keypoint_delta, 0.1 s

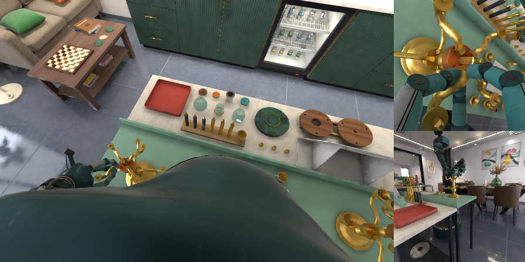R -316 630 167, 48 74 48, 87 -34 -34, 8, tips 0 -8 153, 17 10 152, -8 5 153. Base. Camera 1639, 0 89 46, 100 0 0

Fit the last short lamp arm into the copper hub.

R501502501506497498492502503t500503499i497498499m505497497 B500500500
